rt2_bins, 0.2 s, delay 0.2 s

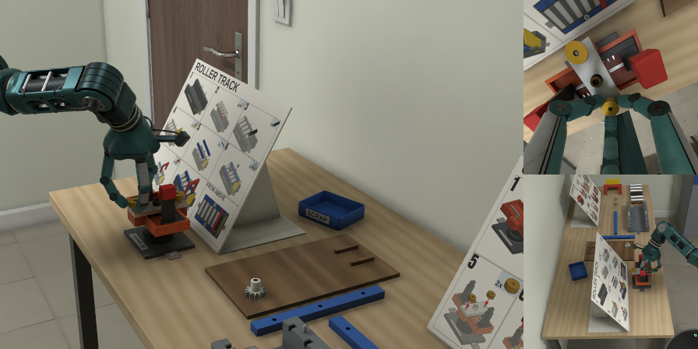R 231 -362 96, 0 0 -100, -99 -13 0, 24, tips 0 -21 153, 18 10 153, -17 10 153. Base. Camera -605 -1254 646, 75 54 -38, 59 -81 1

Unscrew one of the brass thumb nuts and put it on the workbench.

0 128 128 128 127 128 47 197 128 128 128 128 128 128 128 128 128 128 128 128
